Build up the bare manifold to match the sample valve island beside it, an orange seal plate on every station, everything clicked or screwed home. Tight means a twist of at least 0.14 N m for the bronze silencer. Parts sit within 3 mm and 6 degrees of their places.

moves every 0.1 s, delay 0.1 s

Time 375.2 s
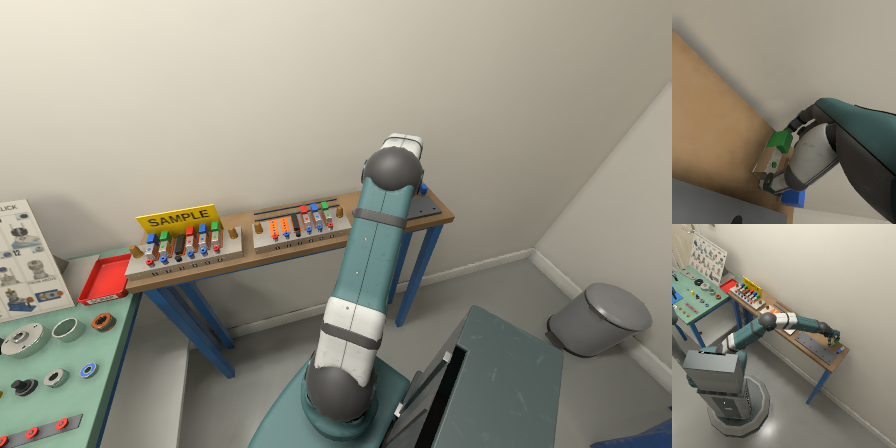C544 R563642450530595505500495600045t514506624i515587625m507544569e522560341 E447544

R503500501501522519500
R503500500501521518500
R503500500501518514500
R502500500501514511500t501503500i500496500
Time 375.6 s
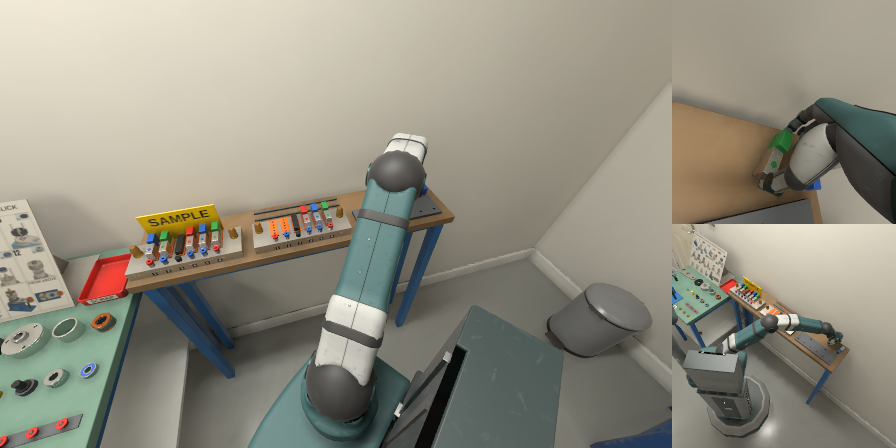C544 R564642450505600501531498595045t514506624i515587625m507544569e524563343 E447544

R501500500500508506500t500501500i500499500
R501500500500503502500t499499500i500501500
Rt499497500i500503500
Rt500495500i500505500
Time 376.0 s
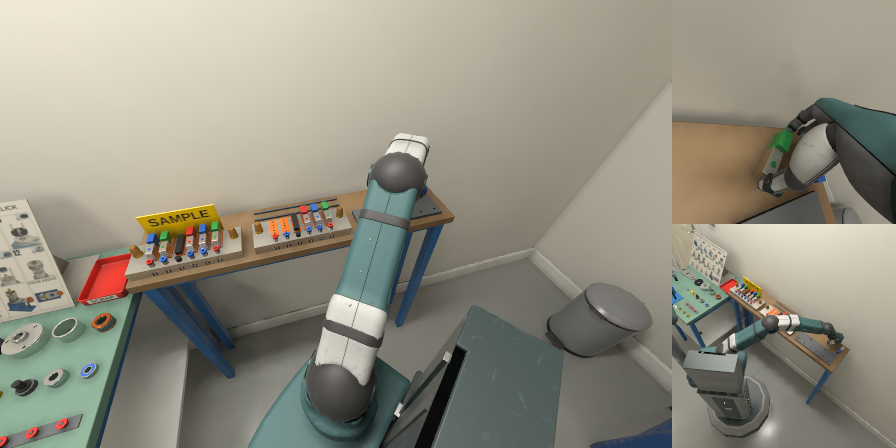C544 R564642450498600501541500591046t514504624i515588625m507544569e525564343 E447544

Rt500494500i500506500m500500503
Rt501497500m500500504
Rm500500504
Ri501500500m500500503
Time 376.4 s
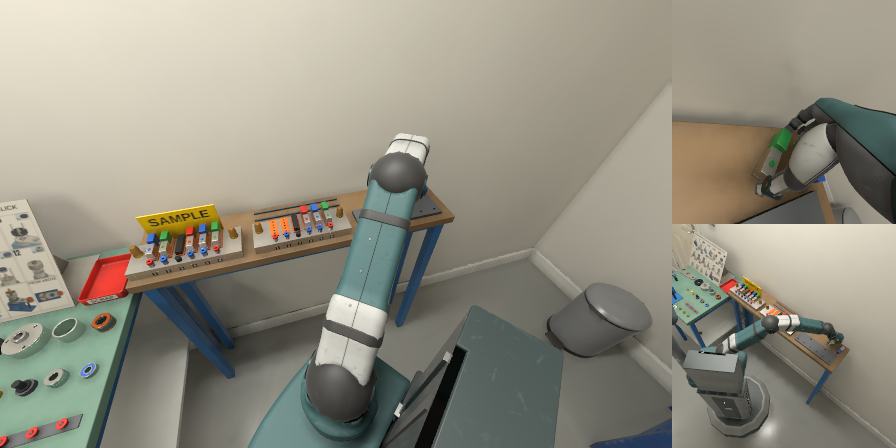C544 R564642450498600501541500591054t514499624i514594625m507543572e525563343 E447544

hold
hold
R499500500499499499500
R498499500499498499500t500506500i500493500
R498499500499498499500
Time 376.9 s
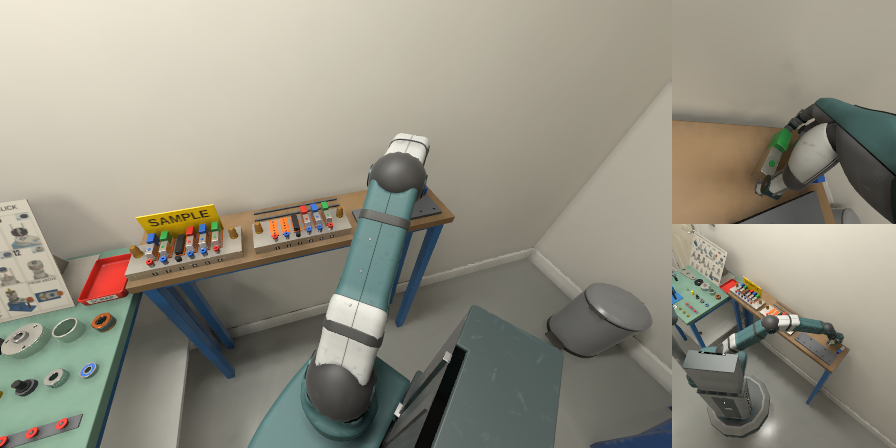C544 R564642450498600501540500592054t515500624i515593625m507543574e525564343 E447544

Rt500506500i500493500
Rt500505500i500498500
Rt500502500i500497500
Rt500509500i500490500m500500499
Rt501516500i501482500m500500497
Rt501522499i501478499
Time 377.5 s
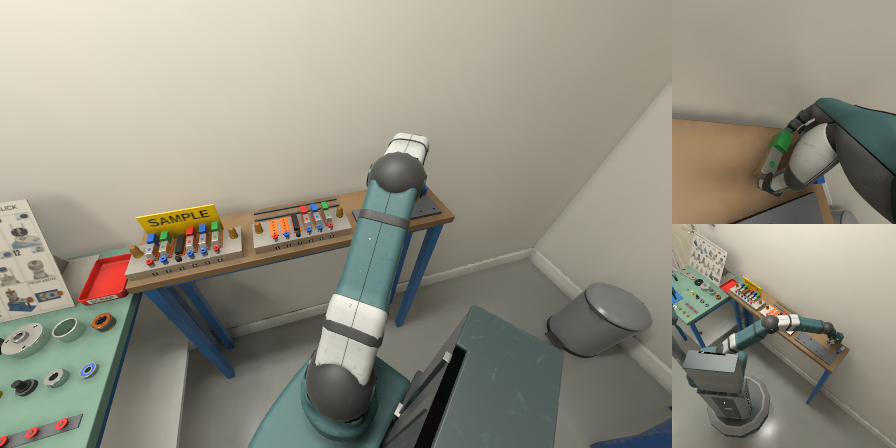C544 R563641450499600500539500592044t515506624i515586625m507543573e525564344 E447544

Rm500500497
Rm500500497
Rm500500497
Rm500500497
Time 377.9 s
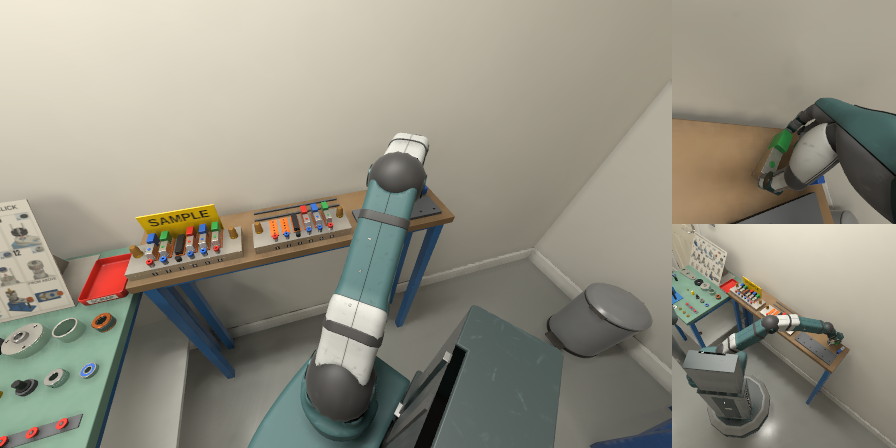C544 R563641450499600500539500592043t515506624i515586626m507544569e525564343 E447544

hold
R500498500m500500497
R500487500
R500473500m500500497
R498458499
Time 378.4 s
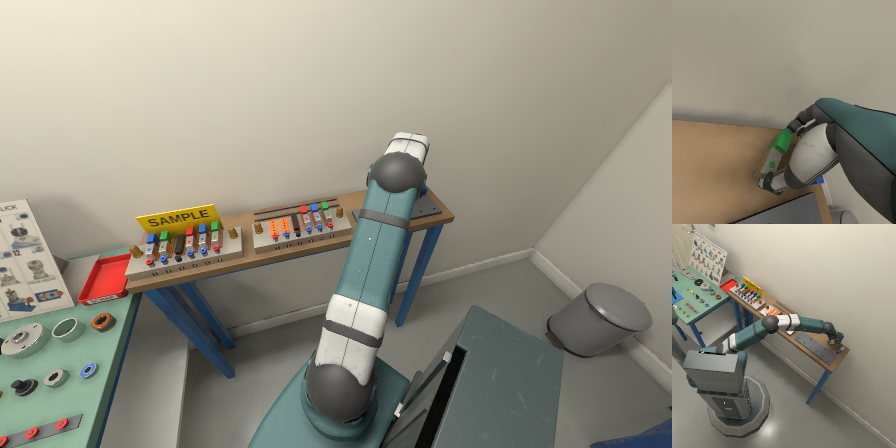C544 R563640450499600500539501592043t515506624i515585626m507544566e525563343 E447544

R493450496500499500500
R478456489500497500500i502479497m500501499
R463468481500496500500
R450483474500494500500
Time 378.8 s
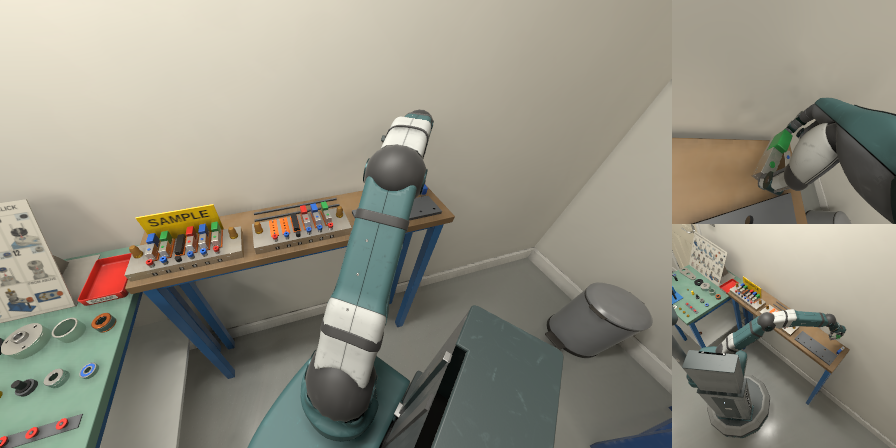C544 R559622448499600500537500593043t514506624i515585626m507544564e521557338 E447544

R444493470500493500500
R440499469499492500500
R439500469499491501500
R438500469499491501500
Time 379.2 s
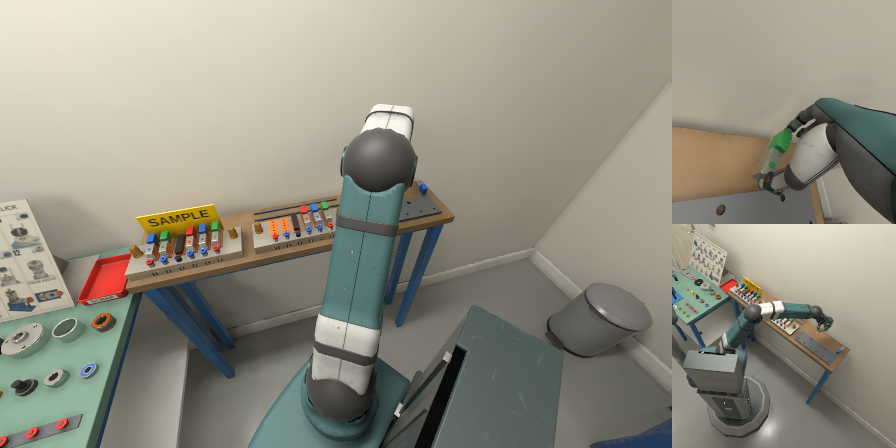C544 R538617437499600501527500596044t515506624i515585625m507544563e512545324 E447544

R437500468499490501500
R437500468500489501500
R437500469500489501500
R436500469499488501500
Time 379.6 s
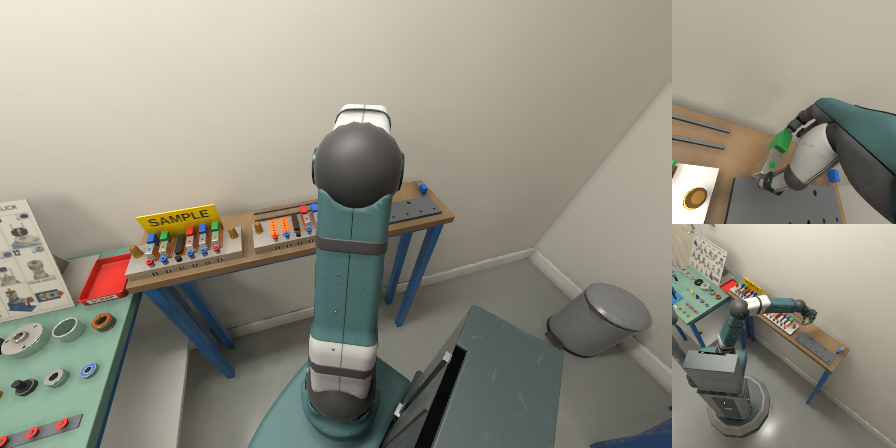C544 R513617424499600501514500599044t515506624i515585625m507544563e504538311 E447544

R436500469499487501500
R436500468499486500500
R436500468499486501500
R437500469499486501500
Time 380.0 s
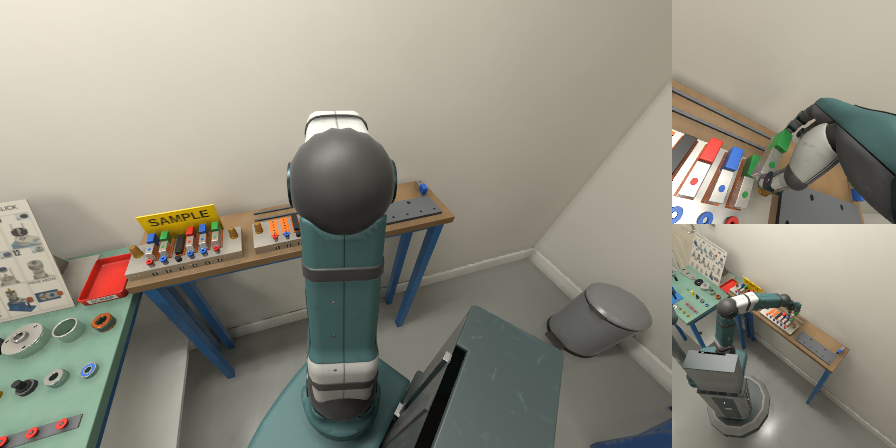C544 R488618411498600500495500600044t515506624i515585625m507544563e499534299 E447544

R439502471500486501500
R449511476500488501500
R460521481499491501500
R475526489499495501500
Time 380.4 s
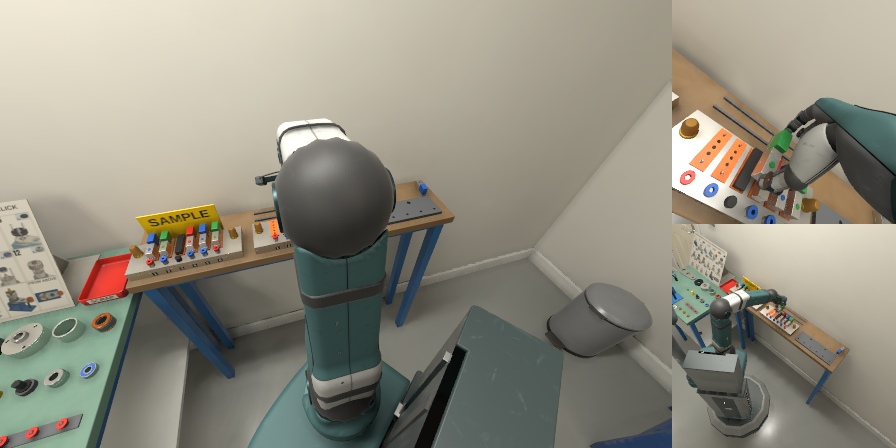C544 R465619399498600500477500597044t515506624i515585625m507544563e498533293 E447544

R488524495
R495516498
R498508499
hold
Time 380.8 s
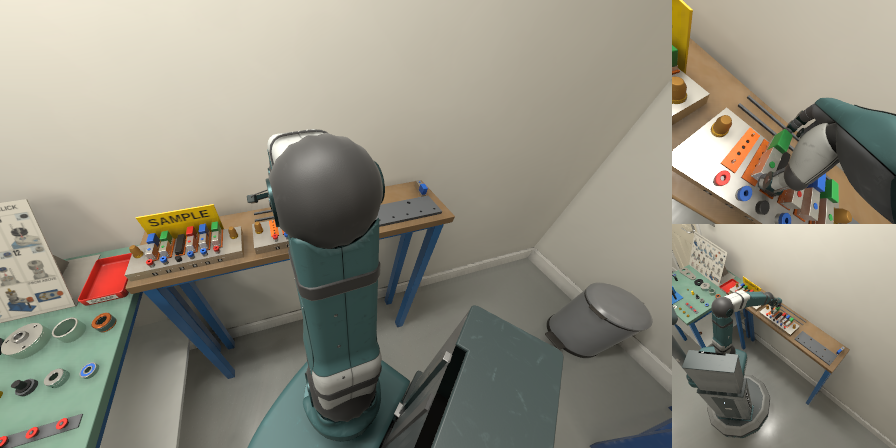C544 R459629396498600499473500596044t515506624i515585625m507544563e496534296 E447544

R499500500
hold
hold
R500502500
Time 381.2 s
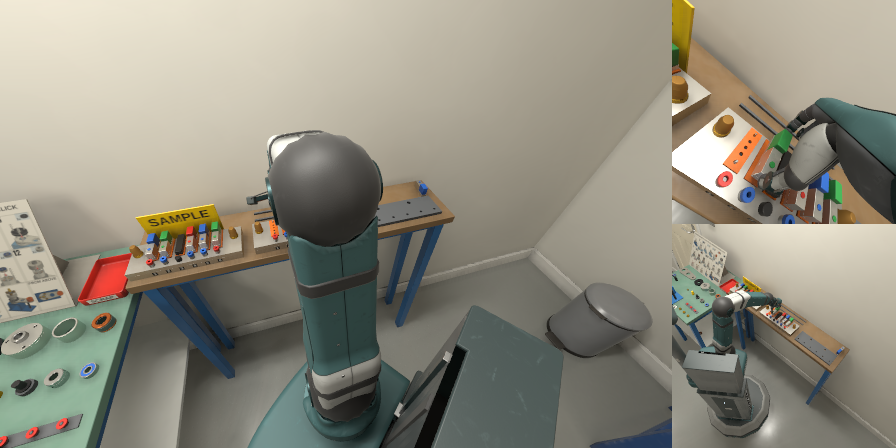C544 R459629396497600499473500596044t515506624i515585625m507544563e496534297 E447544

R500504499499501500500
R500504499
R500503500
R500503500
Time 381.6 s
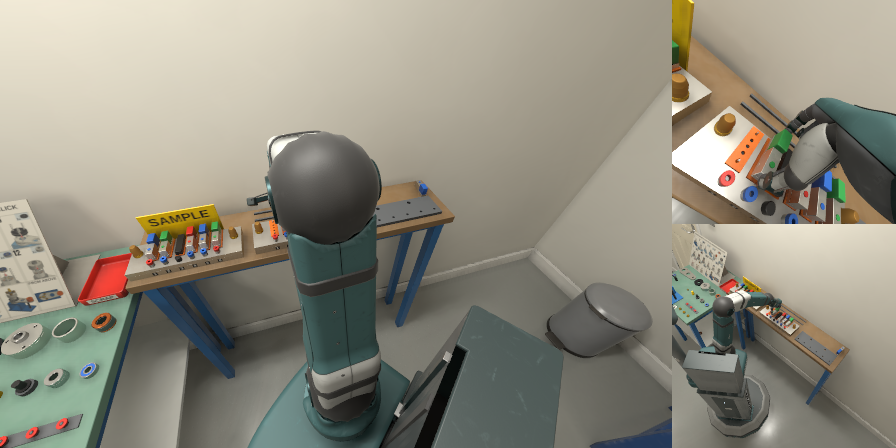C544 R459631396497600498473501596044t515506624i515585625m507544563e496534297 E447544

R500504500
hold
hold
hold
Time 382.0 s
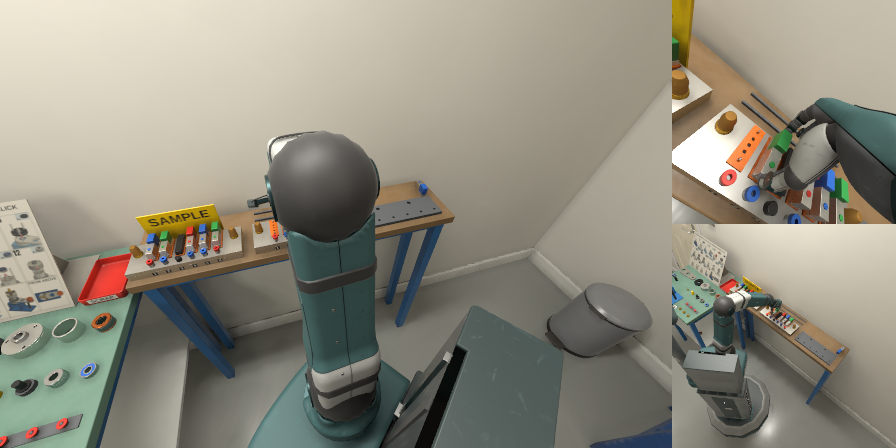C544 R459632396497600498473501596044t515506624i515585625m507544563e495534298 E447544

R500500500t502533495i503469495
R500502500t503541492i504461491
R500503500t503542491
R500505500i504460490
R500507500
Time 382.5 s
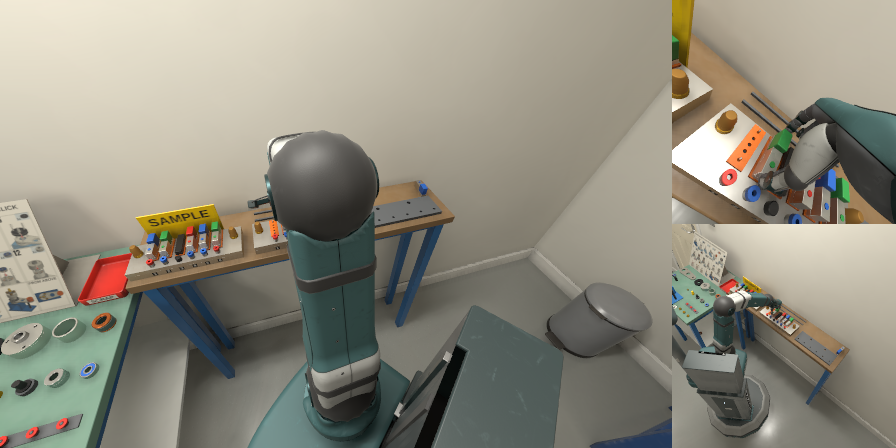C544 R459633396497600498473501596043t514507624i515585625m507544563e495534298 E447544

R500510500500500500500
R499513500
R499516500
hold
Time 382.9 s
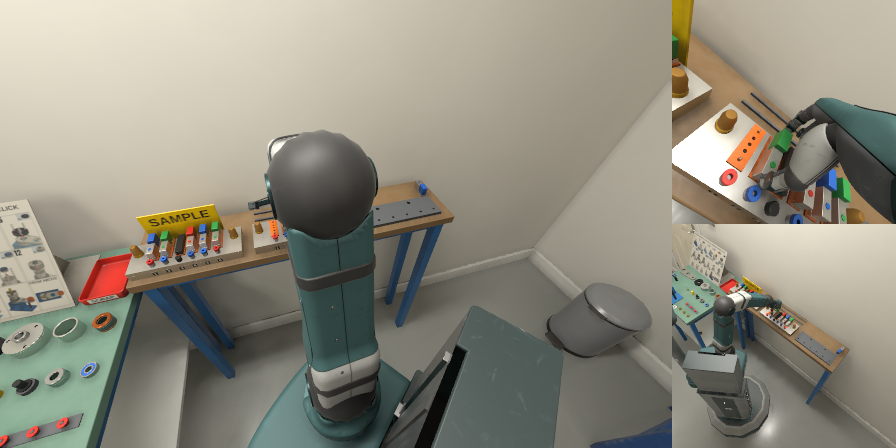C544 R459633397497600499473500596043t514506624i516584625m507544563e495534300 E447544

hold
hold
R499507499
R499501499
R499498500
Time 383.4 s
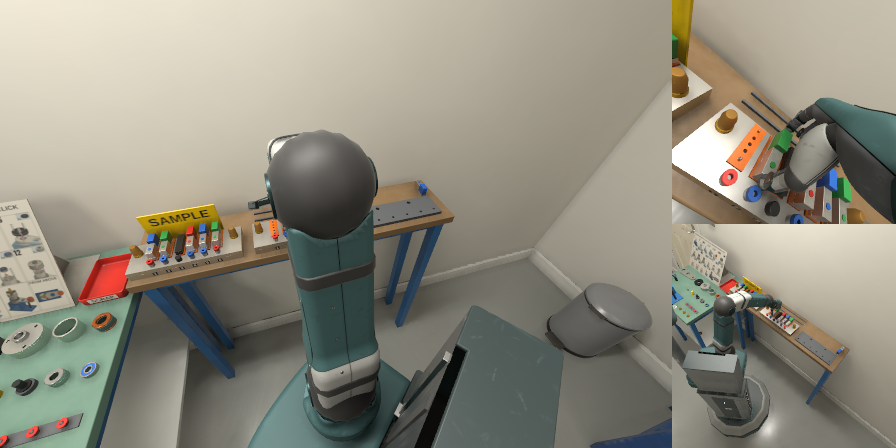C544 R459633396497600499473501596043t514506624i516584625m507544563e495534299 E447544

R500496499
hold
hold
R499498500t503532495i502469494
R500500500t501511500i500489500
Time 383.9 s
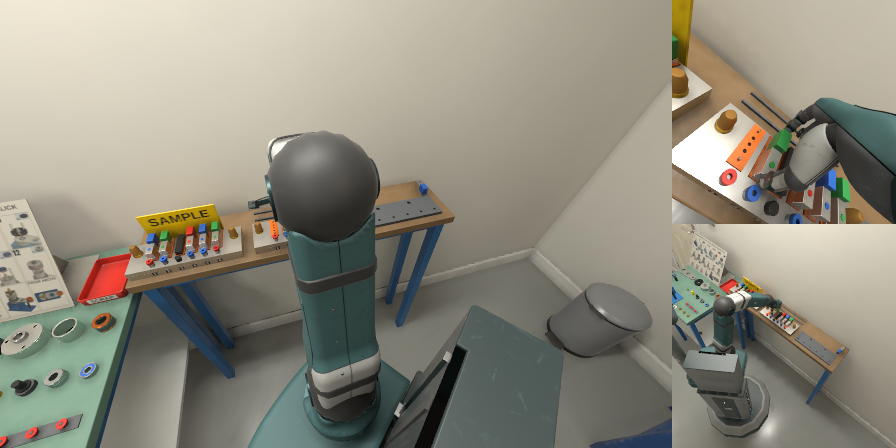C544 R459633396497600499473501596043t514506624i517584625m507544563e495534298 E447544

Rt500499500i500501500
R499499500t500497500i500503500
R500493500t499495500i500505500
R500487500t500493500i499509500m500499505
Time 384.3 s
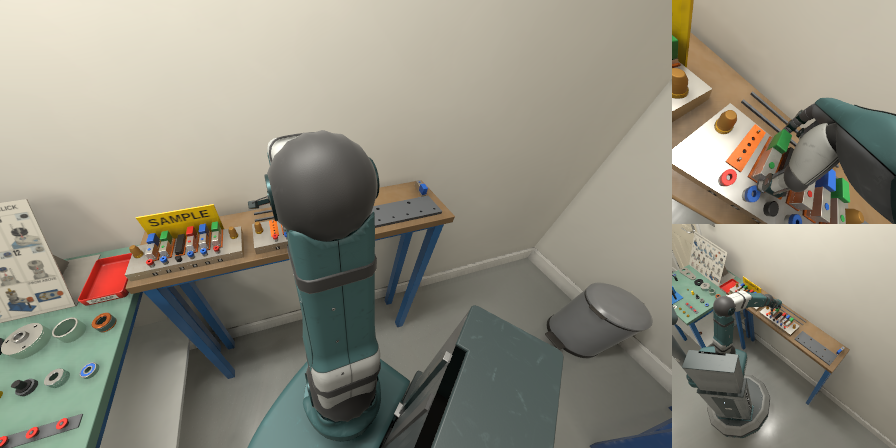C544 R459632396497600499473501596048t514503624i516587625m507544563e495534298 E447544

R500485499t501496500i499507500m500500506
R500487500t501499500i499503500m500500506
R500492500m500500506
Rt500501500m500499505
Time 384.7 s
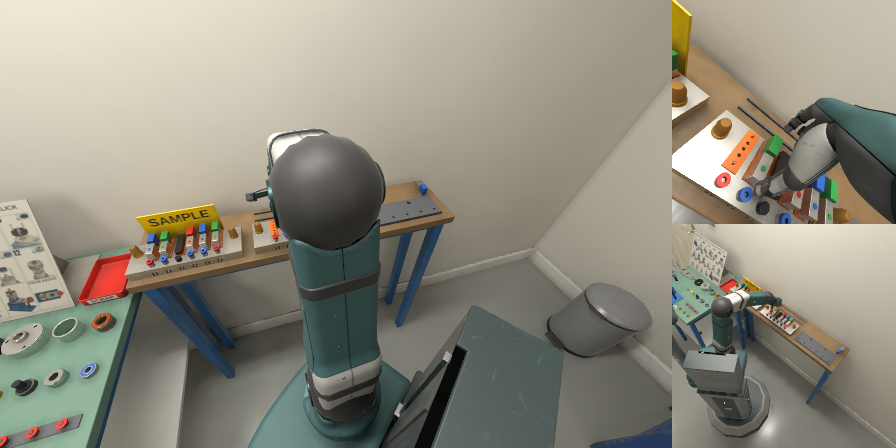C544 R459627396497600499473501596056t515498624i515594625m507544569e496534296 E447544

Rt500501500
hold
R501499500t500506500i500494500
R504493502500502501500t500513500i500488500
R509488505500505502500i500488500
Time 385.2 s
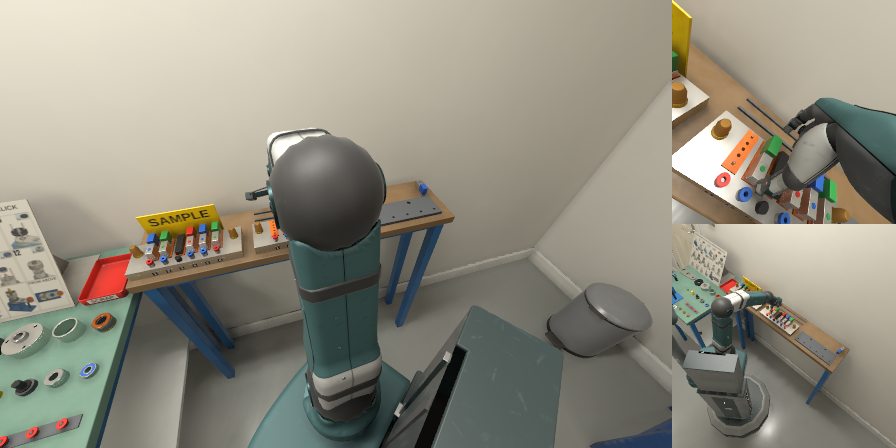C544 R459626396497600498473501596052t515501624i515592625m507543574e496534295 E447544

R521492510499511504500t500512500i500488500
R535498515499517505500t500511500i500488500
R548503521500522508500t500510500i500489500
R558505525500527509500t500509500i500495500
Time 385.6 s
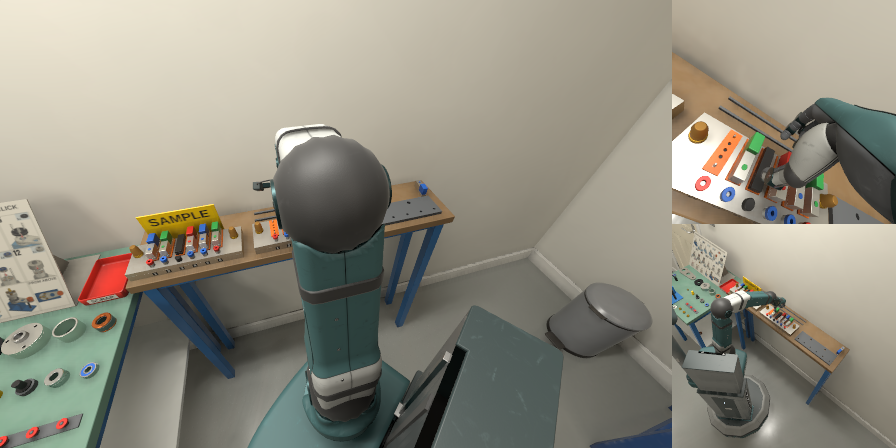C544 R467623400491600498488501599029t515516624i515576625m507543574e498534295 E447544

R564506527500529510500t500499500i500498500
R566505528501529510500t501505499i501491498m500500499
R567505527502528510500t500501500i500497500m500500501
R568505526503528510500t501510498i501491498m500500499
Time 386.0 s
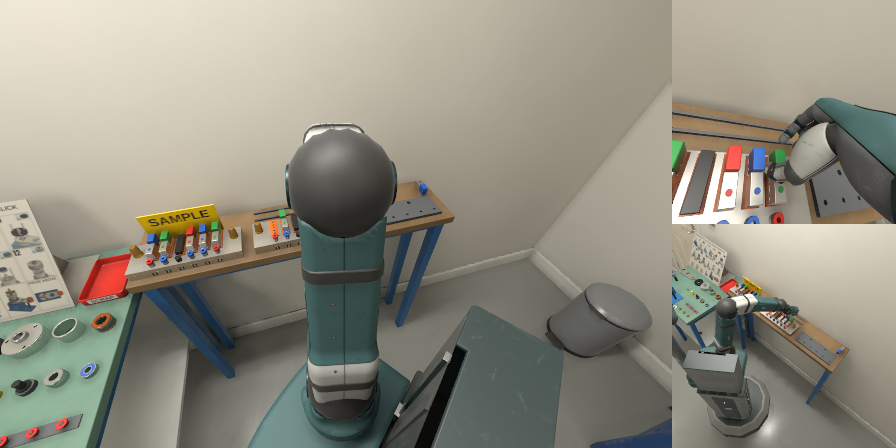C544 R490625411477597504527502596020t515521624i516569625m507543573e500535300 E447544

R568505526503527510500t500502500i499500500m500501501
R568506526503527510500t500499501i499504501
R567506526504526510500
R567506525505525510500
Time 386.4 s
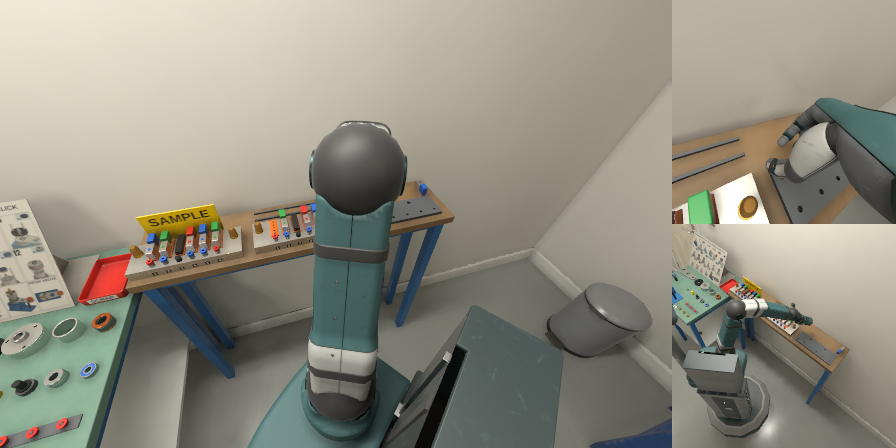C544 R516627422467593519561506579013t515526624i515566625m507544574e505537310 E447544

R566505525505524510500i500501500
R566506525506524510500
R565506525506523510500
R565506525506522509500
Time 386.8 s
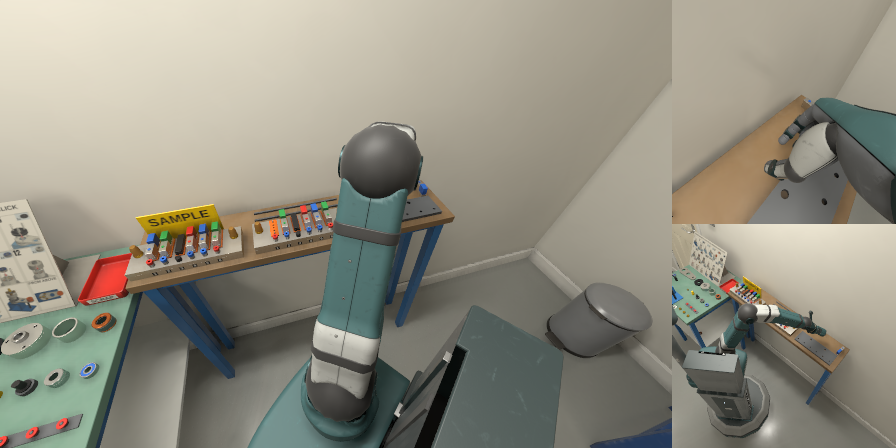C544 R541629433463585537583513554018t515524625i515569626m507544574e513543321 E447544

R564506525507521509500
R562506524507520509500
R555505520506518508500
R546506517505514506500
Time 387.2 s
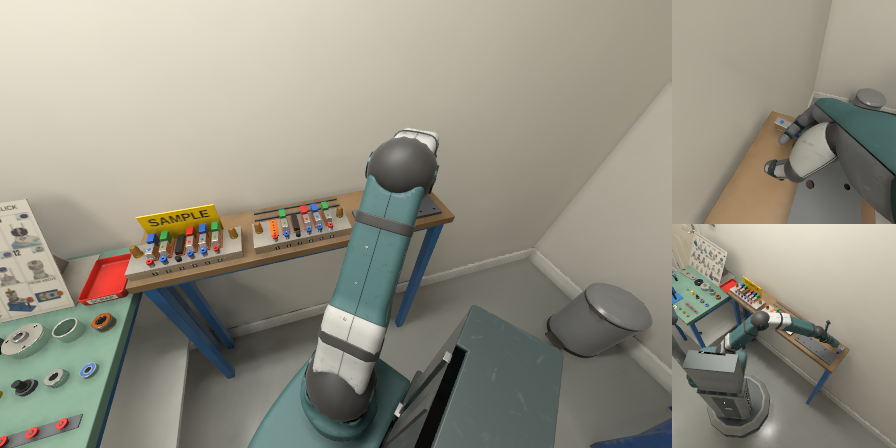C544 R567631445465576554593522528018t515524625i515569626m507544574e523552332 E447544

R531510511504510504500
R518514506503506502500
R508510501
R503504500
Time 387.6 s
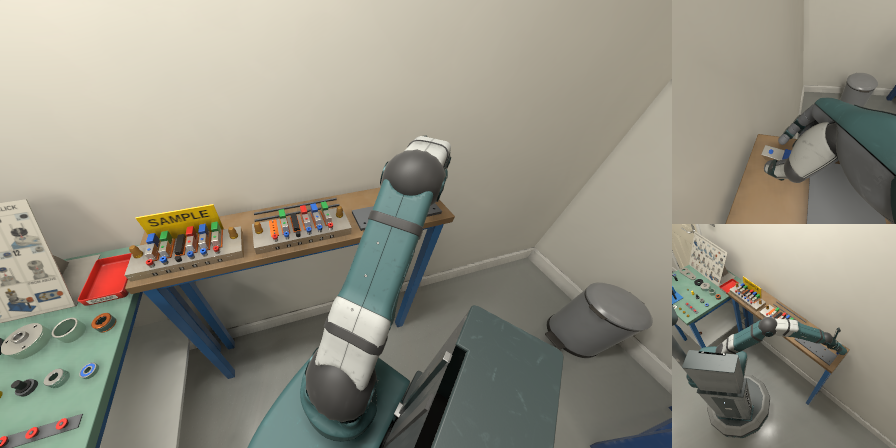C544 R580635450469571563595528516018t515524625i515569626m507544574e530560337 E447544

hold
hold
R500508500
R500516499
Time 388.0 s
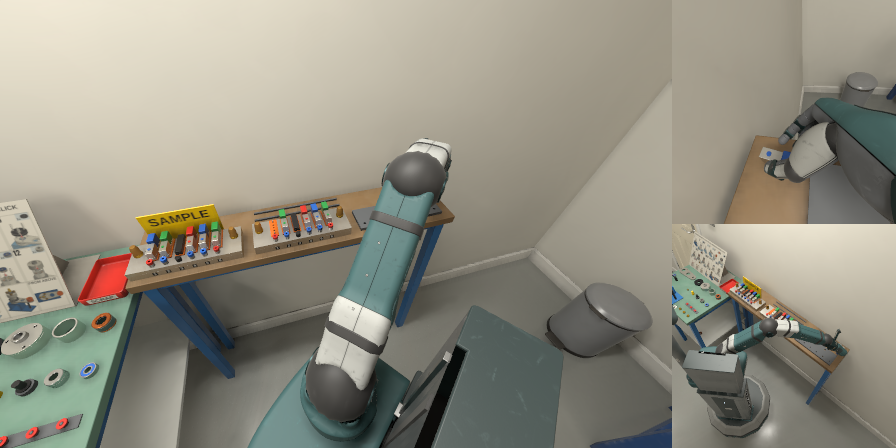C544 R581636450469571564595527515018t515524625i515569626m507544574e530560338 E447544

R500520500
R500518500
R500511500
Rt500507500i500495500m499500502
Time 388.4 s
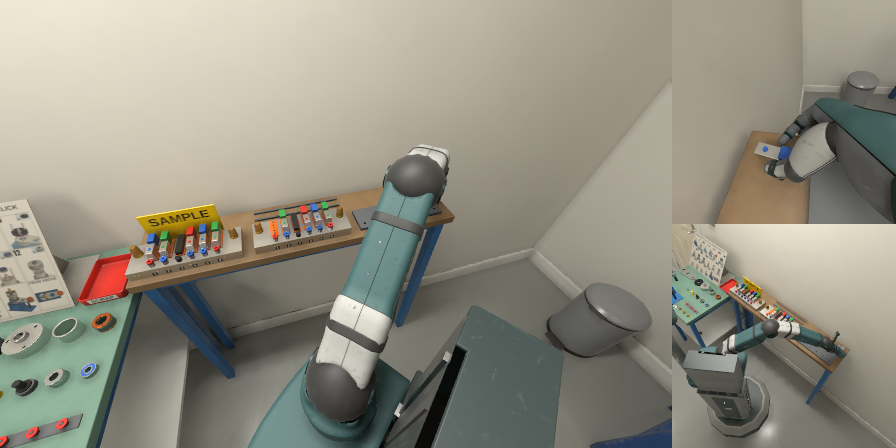C544 R582642451470570564595527516017t515524625i515569626m507543571e531562340 E447544

R498508500
Rt500507500i500494500
Rt500501499i500494500
Ri501494500
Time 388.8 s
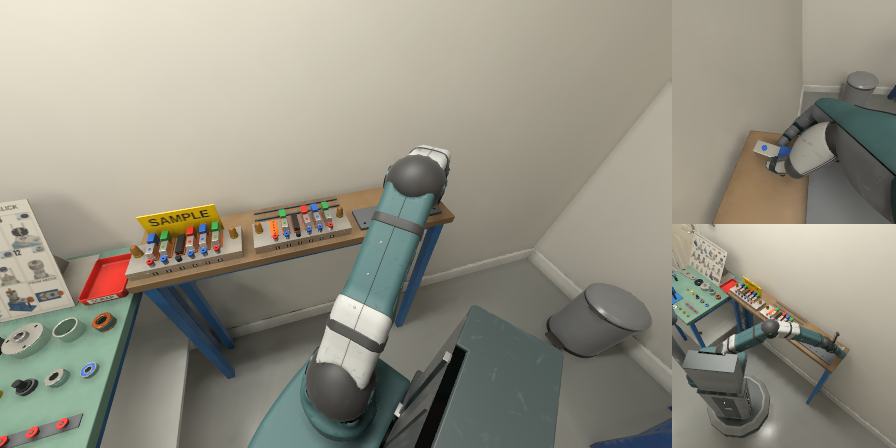C544 R582642450470571564595527516010t516529625i515564626m506543570e532563340 E447544

Ri501494500m500501504
Ri501494500
Rt500503499i500497499
Rt500506499i500496498m500501502
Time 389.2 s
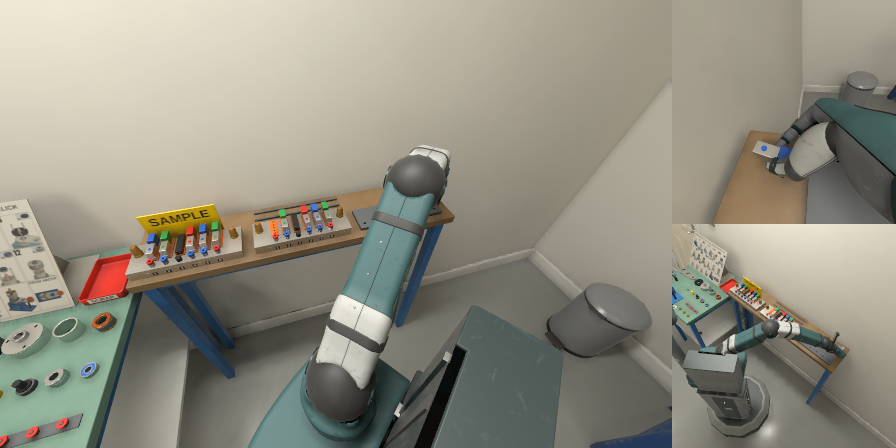C544 R582642450470571564595527515008t515527624i516559626m507543570e532563340 E447544

Rt500508499i500496498m500501500
Rm500501499
Rt500506499
Ri501495499
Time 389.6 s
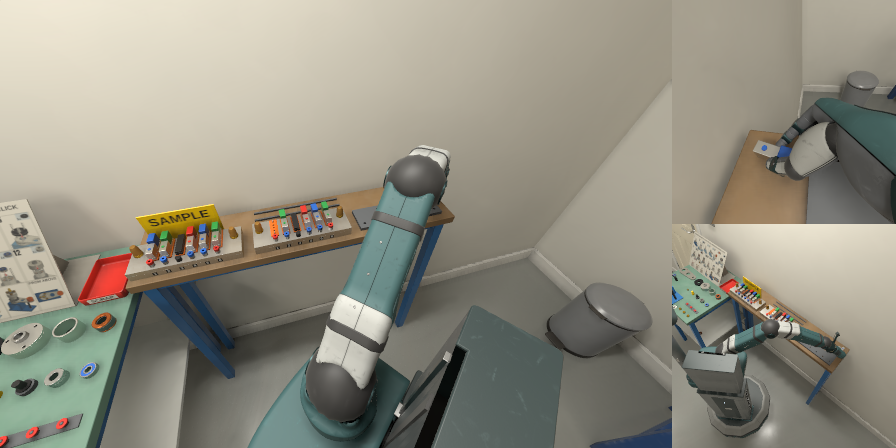C544 R582643450470571564595527515008t515529625i516559625m507544568e532563340 E447544

R497504500500499500500
R495503501497492494500
R493502502493484488500
R492501502490479484500
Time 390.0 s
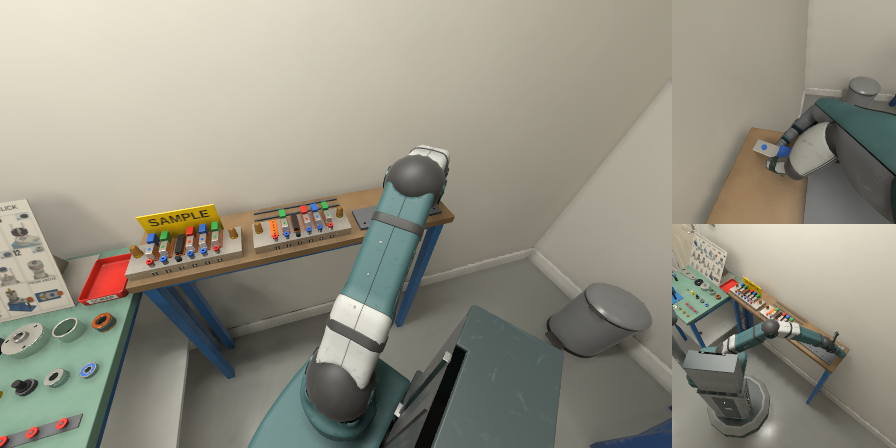C544 R581643450469575559595522522008t516529625i516559626m507544568e531563340 E447544

R491501502489476482500
R491500502489474481500
R490501501488473481500
R490501501488473481500
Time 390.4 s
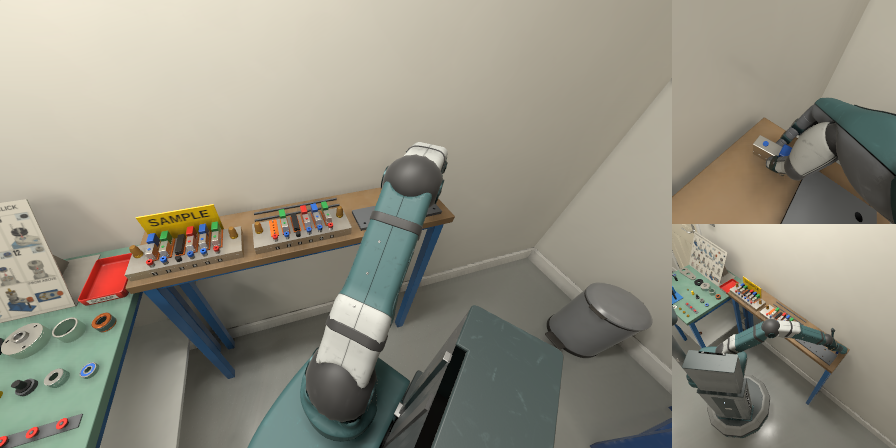C544 R578643450474590536586504551007t516529624i516559626m507544569e531563341 E447544

R489501501489473481500
R489501501489473481500
R489501501489472481500
R489501501490472480500
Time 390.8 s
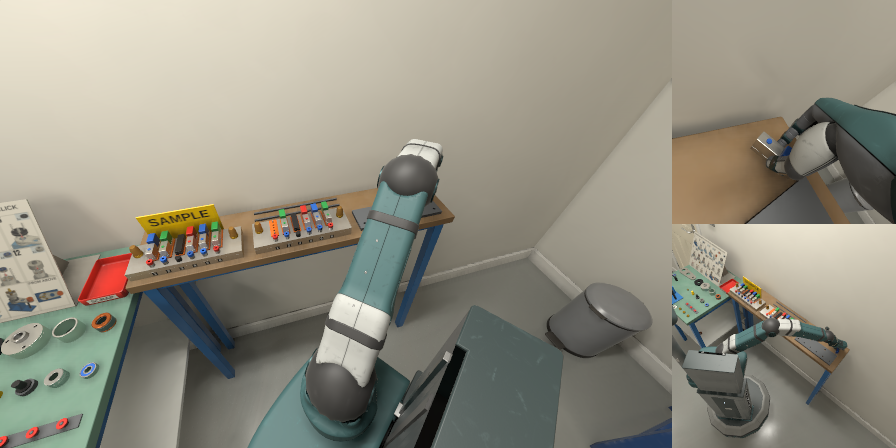C544 R575643449491599514560494580007t516530624i516559626m507544569e529564342 E447544

R489501500490472481500
R488501499490472481500
R488502499490472481500
R489502499490472481500
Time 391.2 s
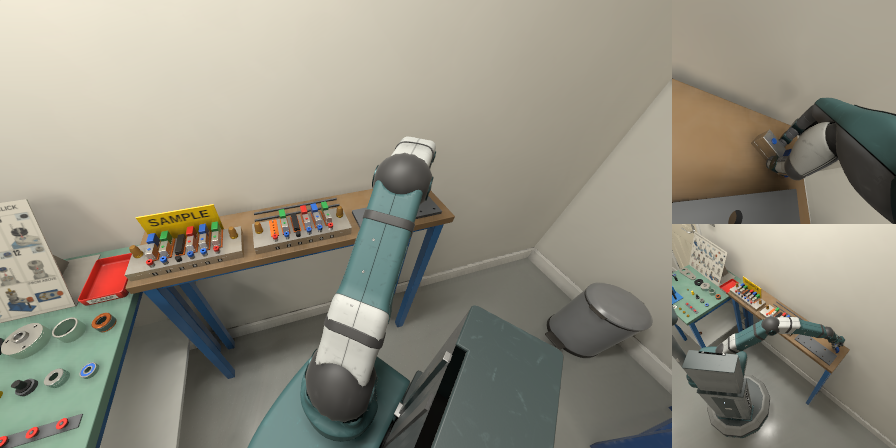C544 R572643449517599501521496598007t516530624i516559626m507544569e527564343 E447544

R489502499491472481500
R489502498491472481500
R490502497491472481500
R490502497491472481500
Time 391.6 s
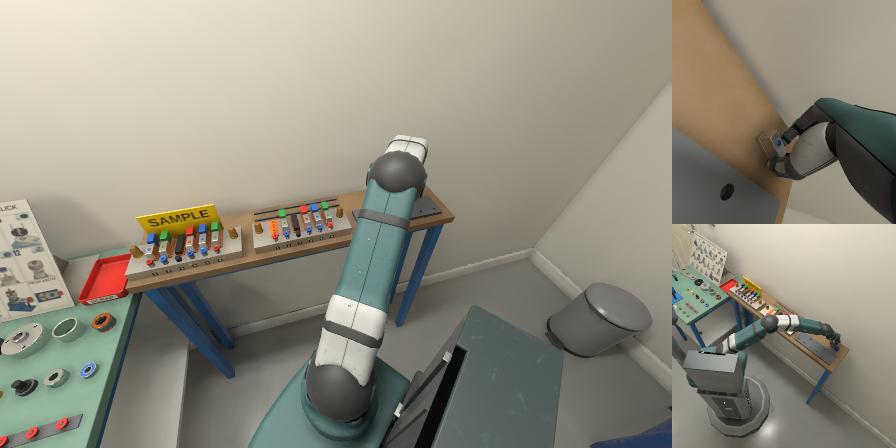C544 R569644448543590500481509598007t515529624i516559626m507544569e524563343 E447544

R490502497492473482500
R492502497493476484500
R494502497494481487500t500504499i500496499m500500499
R497501499497489493500t500501500i500499500m500500499
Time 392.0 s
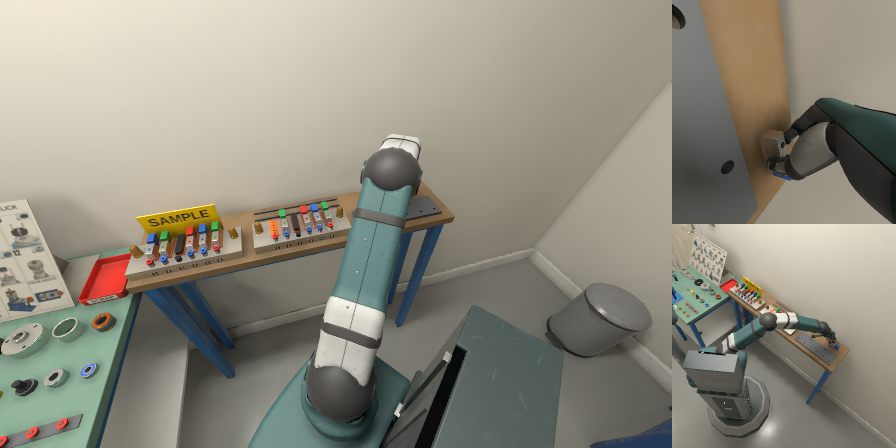C544 R566644447563577511452527583007t515529624i516559626m507544569e522561342 E447544

Rt500499500i500501500m500500501
R500500500t500497500i500503500m500500501
Rt500495500i500505500
Rt500492500i499511500m500500502
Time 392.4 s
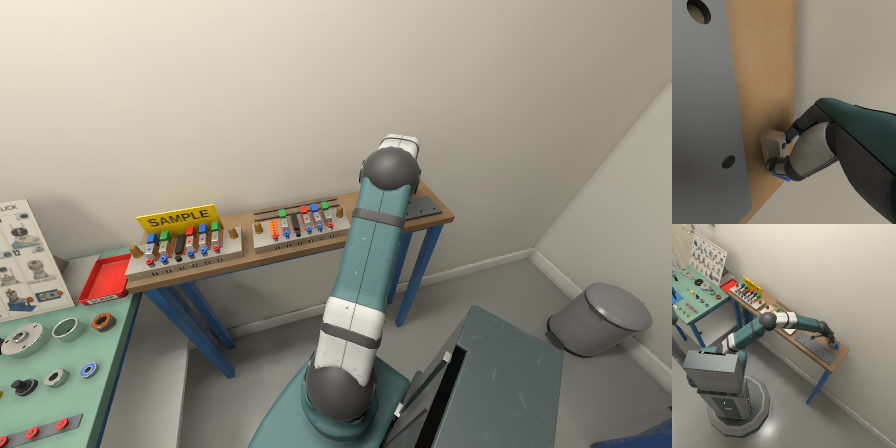C544 R565644447565575513448531580010t515527625i516561626m507544569e521560342 E447544

Rt500495500i499508500m500499503
Rm500499503
Rt500501500m499500502
Rt500503500m499500502
hold
Rm500500501
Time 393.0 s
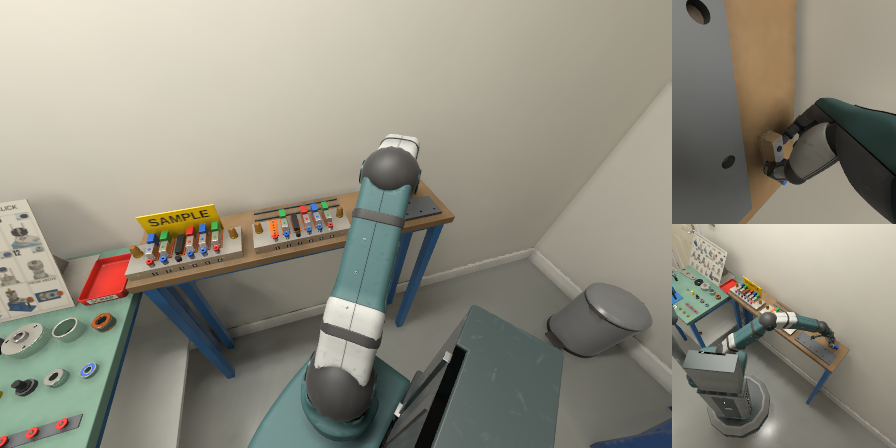C544 R565644447565575513448531580019t515522625i515570626m506543573e521560342 E447544

hold
Rt500502499
hold
Ri500499499
hold
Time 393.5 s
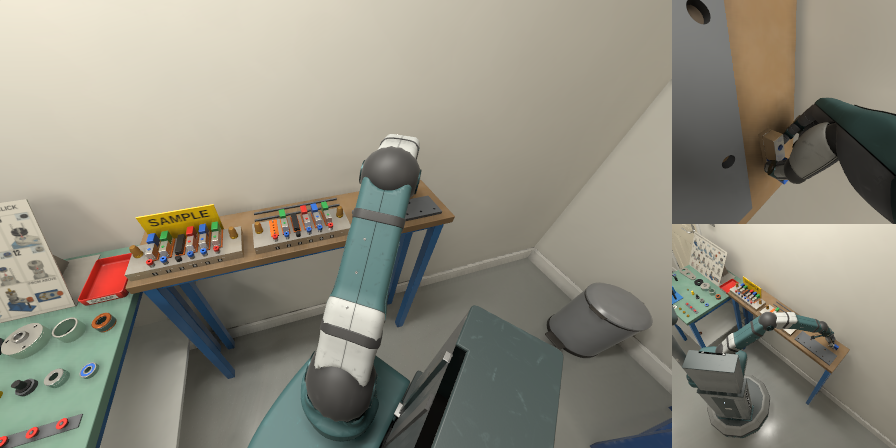C544 R565644447565575513448531580017t515524624i515570626m506543574e521560342 E447544

hold
R500492500500502502500t499494500i500507500
R500485500502506504500t499479500i500519500
R501486501505515510500t500475500i500524500
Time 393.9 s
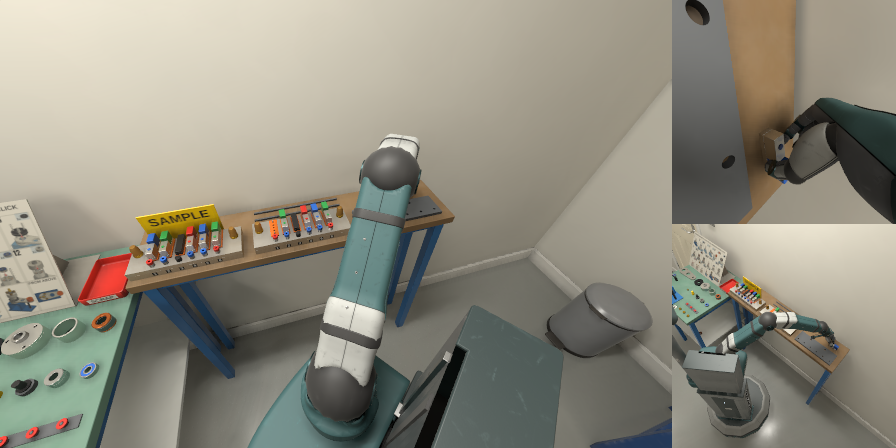C544 R565643447564576512449530580018t515524624i515570625m506543574e521560342 E447544

R502492501507523516500t500481500
R503494502509530521500t500492500i500508500
R504493501512533523500t500498500
R504493500513535524500
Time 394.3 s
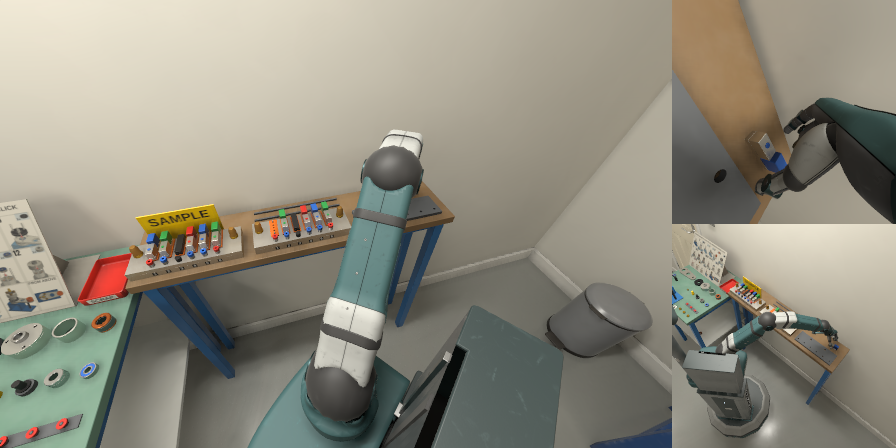C544 R565639447549587503471513595053t515500624i515594625m506543574e522559341 E447544

R505493500513535526500
R505493500513535526500
R504494499514535526500
R504495497514534526500
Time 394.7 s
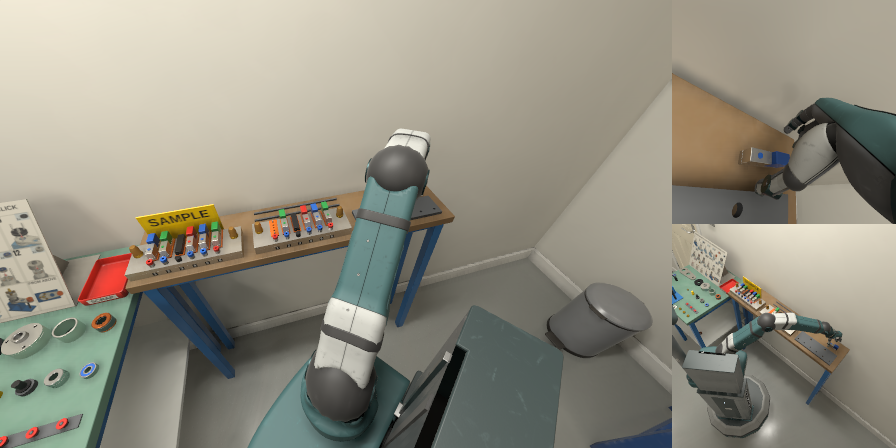C544 R566636447516599504520493598054t515500624i515594625m506543574e523558339 E447544

R504496497514533526500
R504497497514532525500
R503497496513529524500
R503497497510523519500
